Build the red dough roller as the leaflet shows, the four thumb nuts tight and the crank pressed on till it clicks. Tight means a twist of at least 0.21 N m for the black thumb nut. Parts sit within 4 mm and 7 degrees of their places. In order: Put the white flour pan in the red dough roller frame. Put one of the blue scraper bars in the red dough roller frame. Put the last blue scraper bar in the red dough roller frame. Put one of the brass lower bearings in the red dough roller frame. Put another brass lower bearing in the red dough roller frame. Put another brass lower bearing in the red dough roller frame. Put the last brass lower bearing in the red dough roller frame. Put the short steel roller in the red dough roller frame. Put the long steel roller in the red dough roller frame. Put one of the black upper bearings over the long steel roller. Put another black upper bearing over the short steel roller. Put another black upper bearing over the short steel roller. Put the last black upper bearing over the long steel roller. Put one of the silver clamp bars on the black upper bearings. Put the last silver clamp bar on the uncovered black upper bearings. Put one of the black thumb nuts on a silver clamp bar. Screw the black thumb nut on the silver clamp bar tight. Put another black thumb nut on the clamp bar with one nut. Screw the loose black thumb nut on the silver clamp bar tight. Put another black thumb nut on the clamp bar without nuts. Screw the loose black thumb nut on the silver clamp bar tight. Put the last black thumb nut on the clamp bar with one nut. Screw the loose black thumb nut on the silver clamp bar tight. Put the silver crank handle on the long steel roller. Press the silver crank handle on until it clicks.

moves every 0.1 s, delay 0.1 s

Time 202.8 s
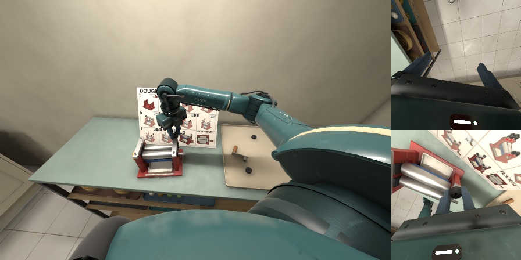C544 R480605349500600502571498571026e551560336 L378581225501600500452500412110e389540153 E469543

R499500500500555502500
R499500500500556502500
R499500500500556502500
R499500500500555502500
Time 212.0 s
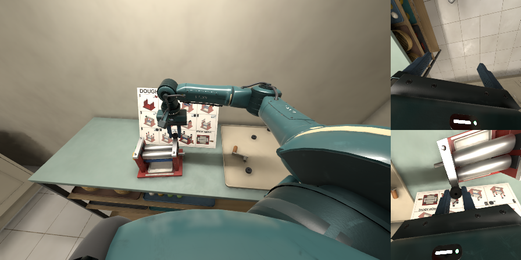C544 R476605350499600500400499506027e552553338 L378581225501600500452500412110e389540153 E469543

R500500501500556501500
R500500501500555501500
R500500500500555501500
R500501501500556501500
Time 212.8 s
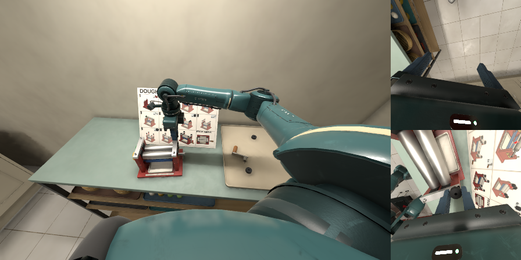C544 R479605350499600501505499600027e552557337 L378581225501600500452500412110e389540153 E469543

R500500500500555501500
R500500500500556501500
R500500500500556501500
R500500500500555501500
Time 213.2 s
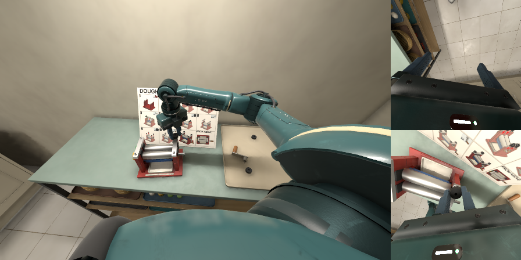C544 R480605349500600502578499563027e552559336 L378581225501600500452500412110e389540153 E469543

R500500499499555501500
R500500499499555501500
R500500499500555501500
R500500499500555501500
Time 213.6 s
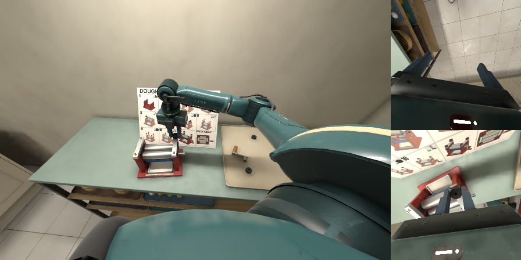C544 R479605347501600502597499474027e551562336 L378581225501600500452500412110e389540153 E469543

R500500499500555501500
R500500499500555502500
R500500499500552502500e501504499
R500500499500532501500
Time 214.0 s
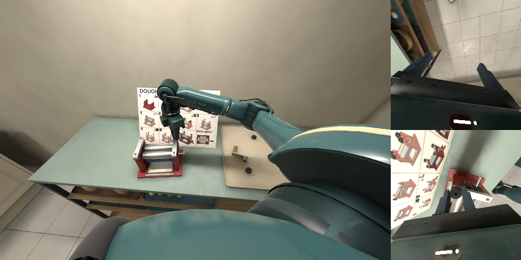C544 R477605347501600501546500411027e550565335 L378581225501600500452500412110e389540153 E469543

R500500500500511500500
hold
hold
R500500499500499500515
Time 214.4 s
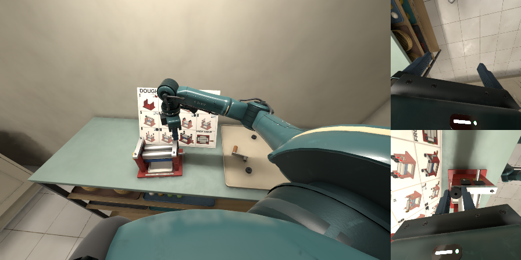C544 R477605347501600500528500404027e550565335 L378581225501600500452500412110e389540153 E469543

R500500499500494500507
R500500500500475500500
R500500501500456500500
R500501501500447500500
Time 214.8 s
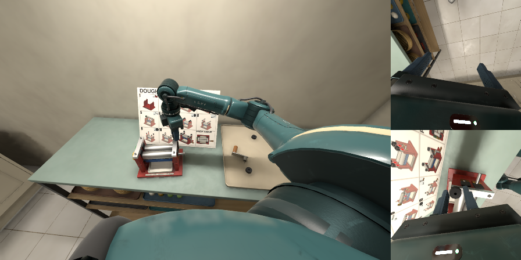C544 R477605347501600501552500414034e550565335 L378581225501600500452500412110e389540153 E469543

R500500500500444500500
R500500500501444500500
R500500500501445499500
R500500500501445499500
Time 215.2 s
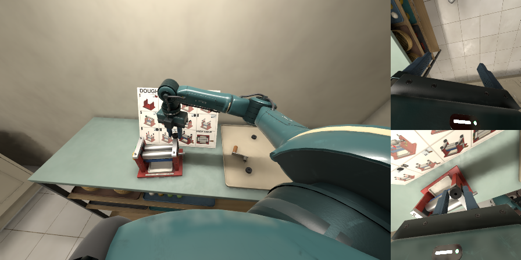C544 R479605347500600502598500481034e552562336 L378581225501600500452500412110e389540153 E469543

R500500500500445500500
R500500500500445500500
R500499500500445499500
R500500500500444499500
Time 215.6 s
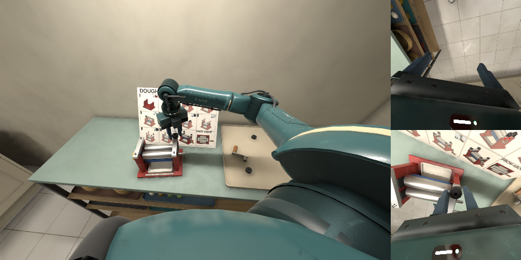C544 R480605349499600502580499560034e552559337 L378581225501600500452500412110e389540153 E469543

R500500500500445500500
R501500500500445500500
R500500500501445500500
R499500500501445500500
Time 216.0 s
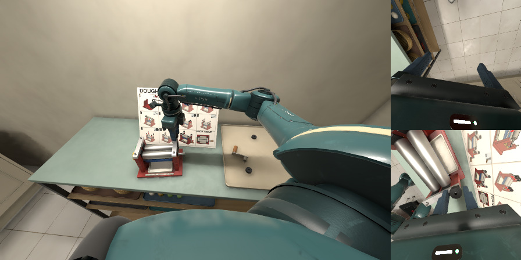C544 R480605350498600502509499600034e552557337 L378581225501600500452500412110e389540153 E469543

R500500500500444499500
R500500500500444499500
R500500500500445500500
R500499500500445500500
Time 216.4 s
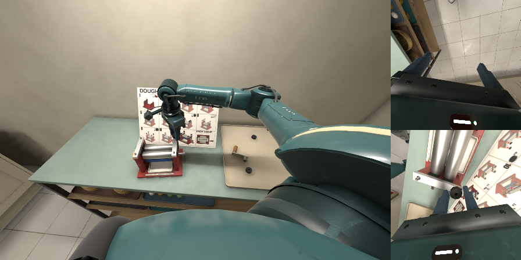C544 R478605351498600501432498573034e552555338 L378581225501600500452500412110e389540153 E469543

R500500500501445499500
R500501500501445499500
R500500500500444499500
R500500500500445499500
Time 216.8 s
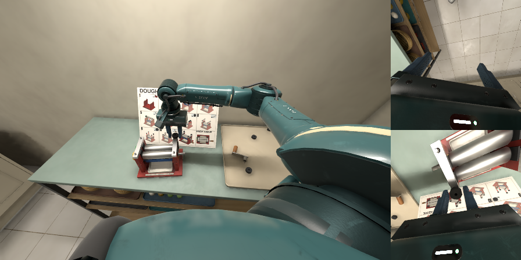C544 R476605350499600500400499498034e553553338 L378581225501600500452500412110e389540153 E469543

R500500500500449500466
R500500500500469500500
R500500500500494500500
R500500500500523500500
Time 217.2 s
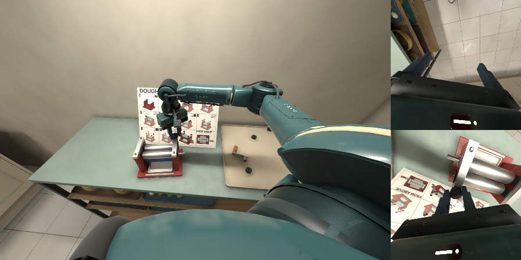C544 R476605349499600500417499444028e553552338 L378581225501600500452500412110e389540153 E469543

R500500500500545500500
R500500500499554500500
R500500500499555501500
R500500500500555501500
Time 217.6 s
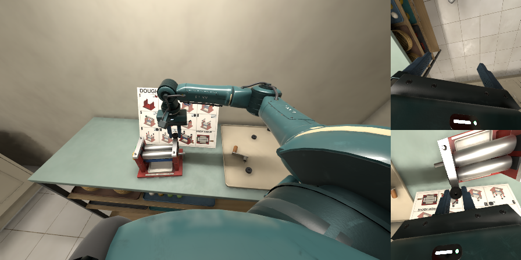C544 R476605350499600500400499495027e552553338 L378581225501600500452500412110e389540153 E469543

R500500500500555501500
R500500500500555501500
R500500500500556501500
R500500500500556501500
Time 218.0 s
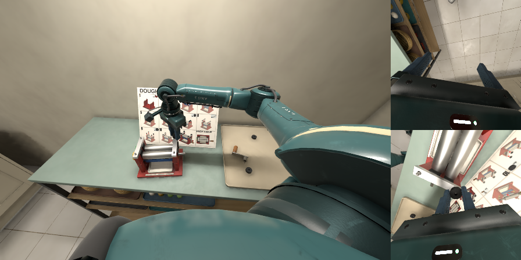C544 R478605351499600501437499578027e552555338 L378581225501600500452500412110e389540153 E469543

R500500500500555501500
R500500500500555501500
R500500500500556501500
R501500500500555501500
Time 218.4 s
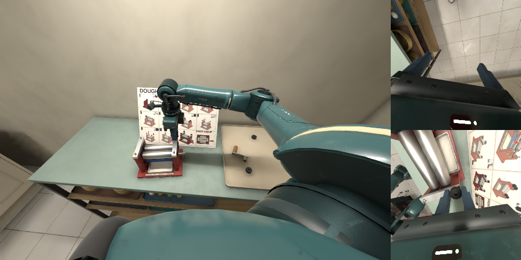C544 R479605350499600501516499599027e552557337 L378581225501600500452500412110e389540153 E469543

R501500500500554501500
R501500500500547500500
R500500500500538500500
R500500500500527500500
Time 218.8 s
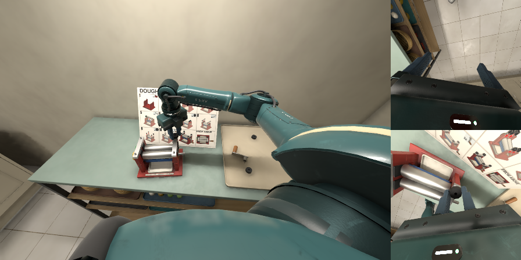C544 R480605349499600502578499562027e552559337 L378581225501600500452500412110e389540153 E469543

R500500500500517500500
R500500500500497500500
hold
hold
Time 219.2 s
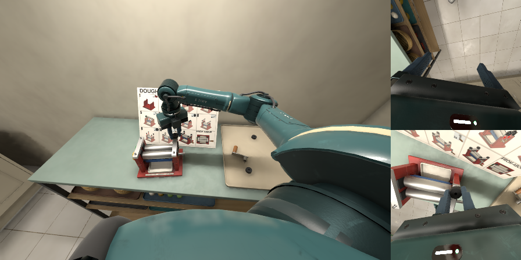C544 R480605348500600502587499550026e552560336 L378581225501600500452500412110e389540153 E469543

hold
hold
R500500500500509500500
R500500500500520500500
R500500500500526500500
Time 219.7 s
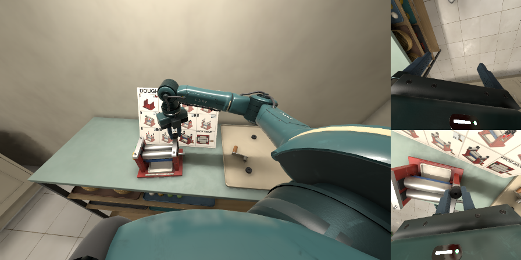C544 R480605348500600502588499548026e552560336 L378581225501600500452500412110e389540153 E469543

R500500500500525500500
R500500500500516500500
R500500500500507500500
hold
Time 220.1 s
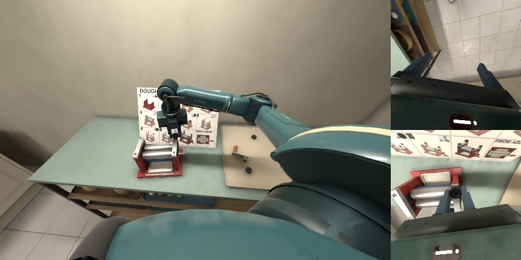C544 R480605348500600502598499520027e551561336 L378581225501600500452500412110e389540153 E469543

hold
R500500501500502500515
R500500501500502500511
hold
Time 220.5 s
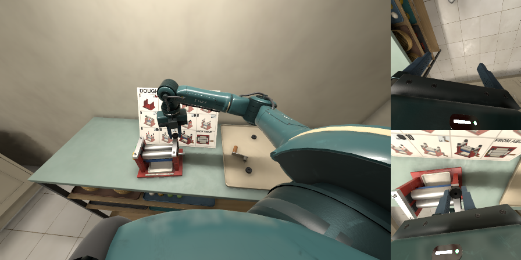C544 R480605348500600502598499518032e551561336 L378581225501600500452500412110e389540153 E469543

hold
R501493499500499500500
R503480499500498500500
R516478496500491500500
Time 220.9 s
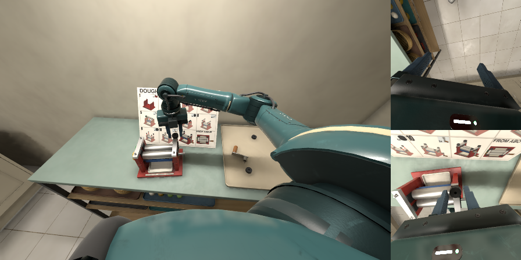C544 R480603348500600502598499518038e551560336 L378581225501600500452500412110e389540153 E469543

R536489490500478500505
R551503485499469500500
R556512484499466500500
R556517485499465500497
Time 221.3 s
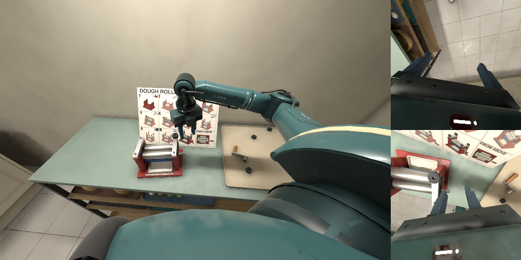C544 R497600344499600502586500551043e565558335 L378581225501600500452500412110e389540153 E469543

R554518486500466500500
R554518486500466499500
R555519487499466499500
R555520486499466499500
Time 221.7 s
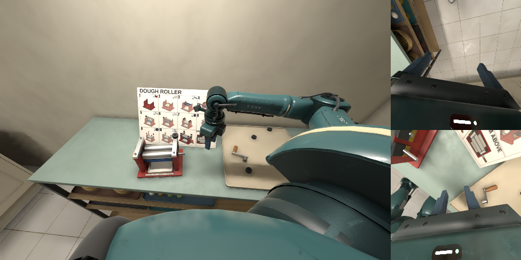C544 R521608339499600502549499587040e590554324 L378581225501600500452500412110e389540153 E469543

R555519485500465500500
R554519485500465500500
R554519486500466499500
R551521487500468499500
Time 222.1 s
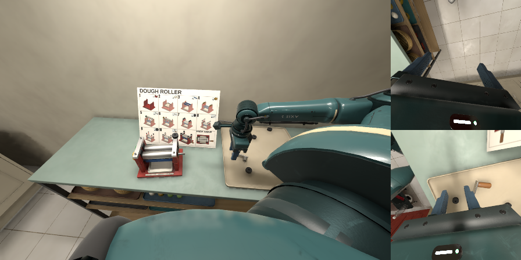C544 R544617333499600501499499600040e609542308 L378581225501600500452500412110e389540153 E469543

R547525487500471500500
R536525490500478500500
R521521496500487500500
R508514499499494500500
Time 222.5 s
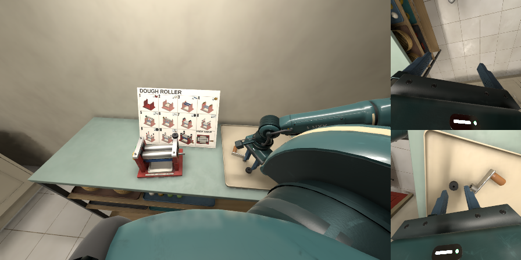C544 R561626329498600501464499593040e616531296 L378581225501600500452500412110e389540153 E469543

R502506500
R500501500500500499500
hold
hold
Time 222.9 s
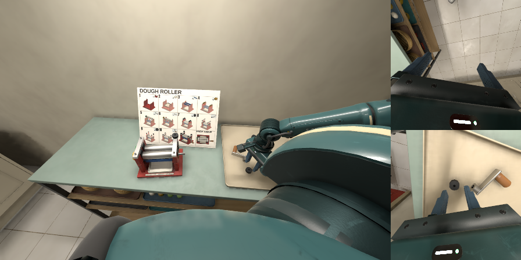C544 R563629329499600500459499591040e616531296 L378581225501600500452500412110e389540153 E469543

R499509498500501501500
R499518496
R499520496
R499517499
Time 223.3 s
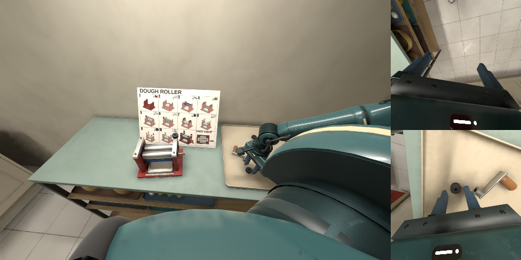C544 R562634328498600500460499592040e615533298 L378581225501600500452500412110e389540153 E469543

R500510499
R500503500
hold
R500499500500500500461
hold
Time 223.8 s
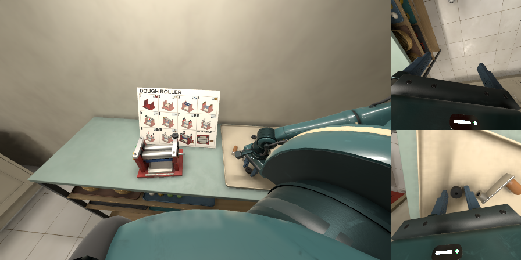C544 R562638327498600500460499592040e614535300 L378581225501600500452500412110e389540153 E469543

R500500500
hold
hold
hold
R500488501
